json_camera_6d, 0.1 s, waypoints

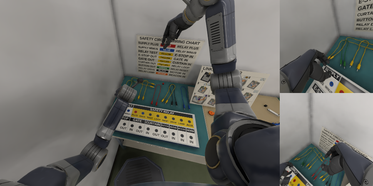R 117 -234 485, -33 66 68, -7 -73 68, 12, tips 15 27 124, 15 66 126, 6 44 74, -10 40 66, -22 39 59. L -86 24 685, 19 46 87, 69 57 -45, 24, tips 15 -28 124, 24 -67 125, 7 -67 125, -10 -40 67, -21 -39 60. Base. Head -11 52. Camera 707, 0 -62 -78
{"right": {"position": [0.117, -0.234, 0.485], "rotation": [-0.940, -0.182, -0.289, -0.067, -0.732, 0.678], "gripper": 0.012, "thumb": [0.015, 0.027, 0.124], "index": [0.015, 0.066, 0.126], "middle": [0.006, 0.044, 0.074], "ring": [-0.010, 0.040, 0.066], "little": [-0.022, 0.039, 0.059]}, "left": {"position": [-0.086, 0.024, 0.685], "rotation": [0.700, -0.682, 0.213, 0.690, 0.568, -0.449], "gripper": 0.024, "thumb": [0.015, -0.028, 0.124], "index": [0.024, -0.067, 0.125], "middle": [0.007, -0.067, 0.125], "ring": [-0.010, -0.040, 0.067], "little": [-0.021, -0.039, 0.060]}, "base": [0.000, 0.000, 0.000], "head": [-0.192, 0.899]}

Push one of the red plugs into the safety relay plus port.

{"right": {"position": [0.105, -0.230, 0.506], "rotation": [-0.912, -0.336, -0.235, 0.056, -0.670, 0.740], "gripper": 0.012, "thumb": [0.014, 0.028, 0.125], "index": [0.015, 0.066, 0.126], "middle": [0.006, 0.043, 0.075], "ring": [-0.010, 0.040, 0.067], "little": [-0.021, 0.039, 0.059]}, "left": {"position": [-0.086, 0.024, 0.685], "rotation": [0.700, -0.682, 0.213, 0.690, 0.568, -0.449], "gripper": 0.023, "thumb": [0.015, -0.028, 0.124], "index": [0.024, -0.066, 0.125], "middle": [0.007, -0.067, 0.125], "ring": [-0.010, -0.040, 0.066], "little": [-0.021, -0.039, 0.060]}, "base": [0.000, 0.000, 0.000], "head": [-0.190, 0.898]}
